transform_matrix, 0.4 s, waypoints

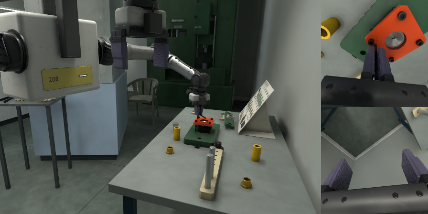R 504 -125 1258, 0 0 -100, 30 96 0, 94. L 374 550 959, -1 1 -100, 68 73 0, 5. Base. Camera 791 -517 1288, -50 82 -26, 85 52 1
right matrix: -0.955 0.297 0.002 0.504 0.297 0.955 0.000 -0.125 -0.002 0.000 -1.000 1.258; gripper: 0.094
left matrix: -0.731 0.682 -0.006 0.374 0.682 0.731 0.008 0.550 0.010 0.002 -1.000 0.959; gripper: 0.005
base: 0.000 0.000 0.000

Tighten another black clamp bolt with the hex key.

right matrix: -0.955 0.297 0.002 0.503 0.297 0.955 -0.001 -0.125 -0.002 0.000 -1.000 1.258
left matrix: -0.775 0.632 -0.008 0.370 0.632 0.775 0.002 0.543 0.007 -0.003 -1.000 0.957; gripper: 0.000
